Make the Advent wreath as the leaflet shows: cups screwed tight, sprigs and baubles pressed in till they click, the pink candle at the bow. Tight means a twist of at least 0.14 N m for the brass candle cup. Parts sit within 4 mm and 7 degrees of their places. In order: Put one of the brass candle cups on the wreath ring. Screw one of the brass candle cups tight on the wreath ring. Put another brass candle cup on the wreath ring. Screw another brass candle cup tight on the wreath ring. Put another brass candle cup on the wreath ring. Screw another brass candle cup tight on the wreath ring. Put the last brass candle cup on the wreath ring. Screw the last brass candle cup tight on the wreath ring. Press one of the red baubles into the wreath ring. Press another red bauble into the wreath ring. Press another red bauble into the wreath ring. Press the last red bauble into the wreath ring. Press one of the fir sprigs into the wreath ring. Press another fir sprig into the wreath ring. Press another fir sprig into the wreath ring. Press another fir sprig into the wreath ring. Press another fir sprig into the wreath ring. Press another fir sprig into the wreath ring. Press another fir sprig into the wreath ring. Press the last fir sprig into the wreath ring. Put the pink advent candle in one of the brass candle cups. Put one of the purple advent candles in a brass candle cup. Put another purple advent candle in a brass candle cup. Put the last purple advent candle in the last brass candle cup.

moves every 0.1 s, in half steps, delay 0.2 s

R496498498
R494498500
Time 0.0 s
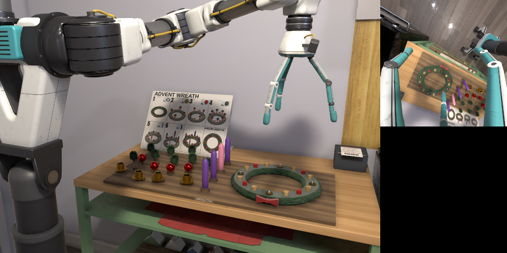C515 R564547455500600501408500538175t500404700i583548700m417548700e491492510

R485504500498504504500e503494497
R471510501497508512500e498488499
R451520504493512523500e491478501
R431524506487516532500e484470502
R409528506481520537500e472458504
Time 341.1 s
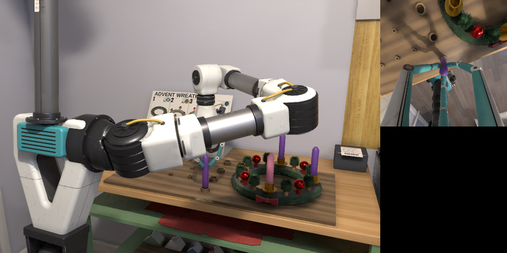C515 R513600515500600500525500403016t500486698i513507699m487507699e560540441

R590426565e492478520
R609452577e491488529
R617470580
R610486575
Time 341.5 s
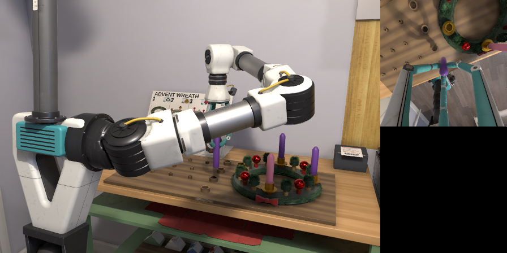C515 R525585523499600499524500403016t500486698i513507699m487507699e558534443

R595498564m521489491
R561514542
R531530524
R511526509
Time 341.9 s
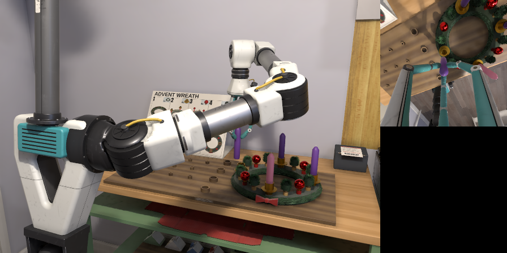C515 R543584535498600499524499403016t500486698i513507699m487507699e556533450

hold
hold
R496498498501500498500
hold
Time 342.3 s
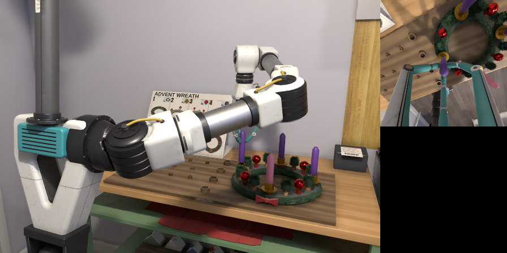C515 R546588537499600499524500403016t500486698i513507699m487507699e556535451

hold
hold
R496500500
R496504500
R496508498
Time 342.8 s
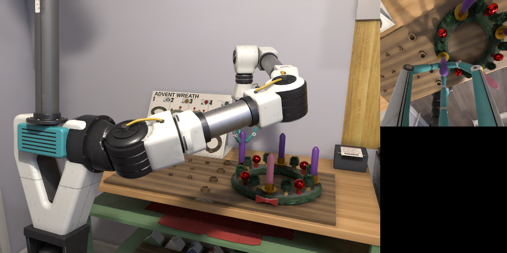C515 R546588537500600500524500403016t500486698i513507699m487507699e556535451

R496510498
R497510497
R498510499
R498510499
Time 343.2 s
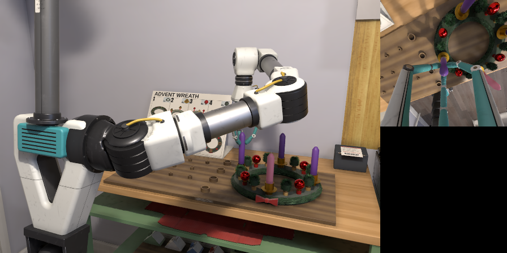C515 R546590537500600499524499403016t500486698i513507699m487507699e557535451

R496512500
R496512500
R496512498
R496510498
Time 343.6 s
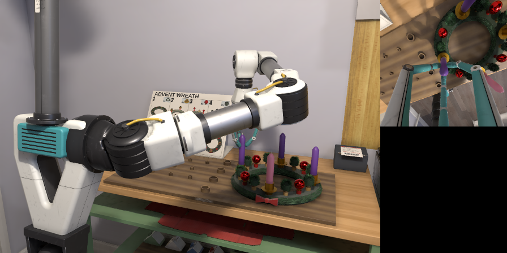C515 R546592537500600500524500403016t500486698i513507699m487508699e557536451

R496510498
R496510498
R496510498
R496510498
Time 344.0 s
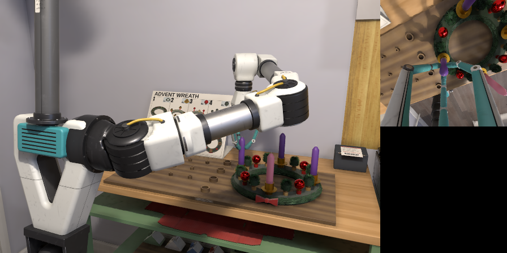C515 R546595537500600499524499403016t500486698i513507699m488508699e557537451

R498506499t500513496i479489491
R498496499
R498496499
hold
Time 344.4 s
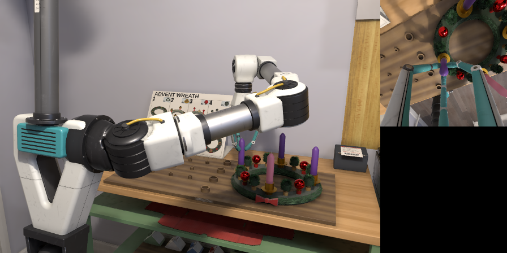C515 R546596537500600500524500403016t500486698i513507699m488507699e557538451

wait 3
Rt500507498i488494496m512494496
R497498497t500501500i499499500m501499500
Rt500499500i501500500m499500500
Rt500499500i501501500m499501500
R499498497t500498500i501501500m499501500
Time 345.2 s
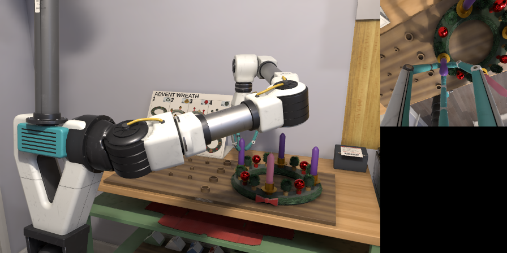C515 R546595537500600500524500403018t500485699i514507699m487508699e557538451

Rt500498500i502501500m498501500
Rt500492500i507504500m493504500
R496496498t500486500i512507500m488507500
Rt500483501i514509500m485509500
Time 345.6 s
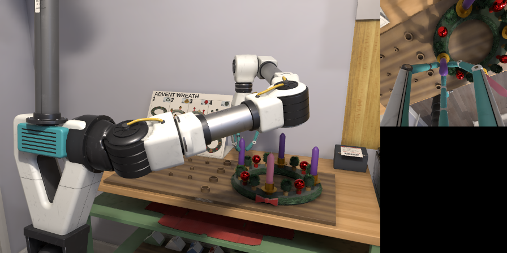C515 R546596537500600499524500403024t500481699i516509700m484509699e557538450

Rt500483501i515509500m485509500
Rt500483500i515509500m485509500
Rt500483500i515509500m485508500
Rt500483500i515508500m485508500
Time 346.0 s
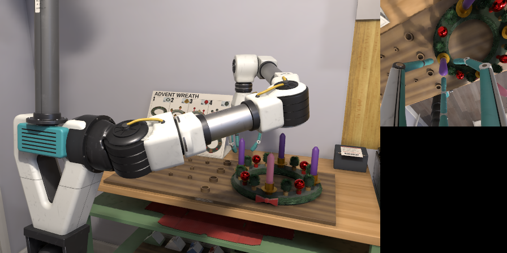C515 R546595537500600499524500403067t500459700i534520700m466520700e557538450

Rt500488500i511506500m488506500
Rm493504500
hold
hold
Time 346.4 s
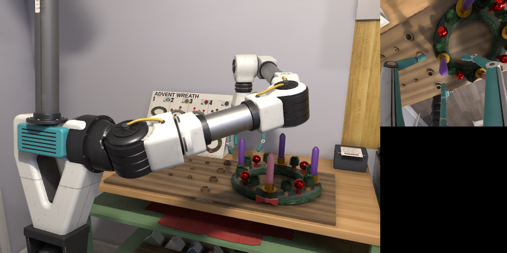C515 R546595537500600500524500403107t500439700i552530700m448530700e557538450

hold
R498488499
R496470498
R496444500
R494414498
R487396488
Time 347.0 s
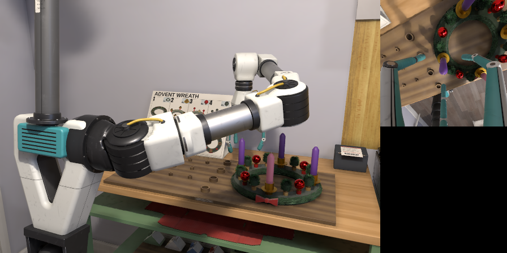C515 R546593537500600500524500403109t500439700i552530700m447530700e557538451

R474390468
R461402447e495460474
R452424437e498460458
R454450438e500472457
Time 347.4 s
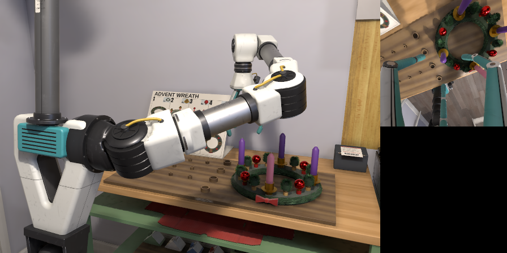C515 R544576534500600500524500403109t500438700i552530700m447530700e556532451

R463476448e503490465
R475492466
hold
R493498491
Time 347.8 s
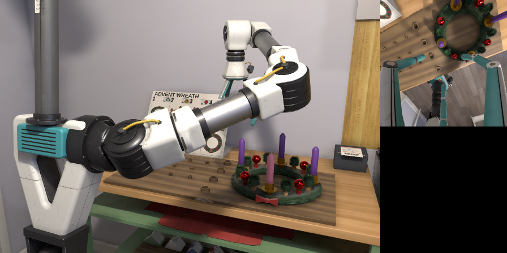C515 R537568525500600500524500403110t500438700i552530700m447530700e555527445

hold
hold
hold
hold
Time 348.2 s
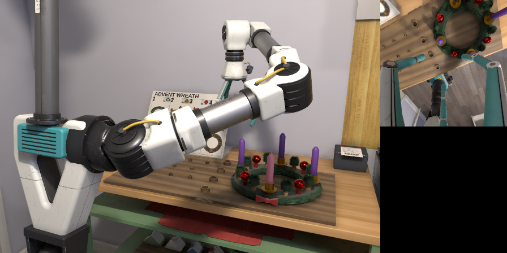C515 R536568523500600500524500403110t500438700i552530700m447530700e556527443

hold
hold
hold
hold
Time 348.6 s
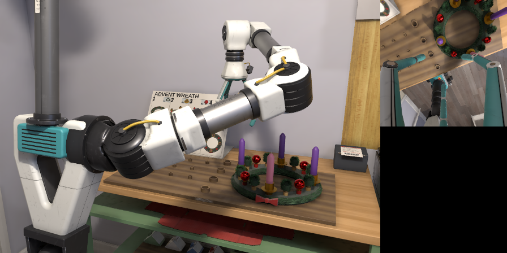C515 R536568523500600500524500403110t500438700i552530700m447530700e556527443

hold
hold
hold
hold
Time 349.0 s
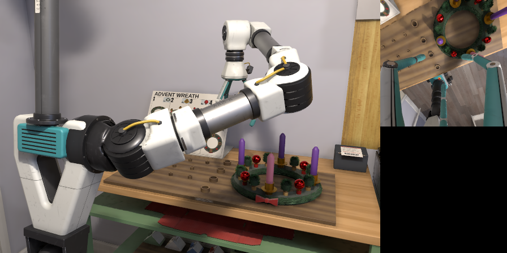C515 R536568523500600500524500403110t500438700i552530700m447530700e556527443

done
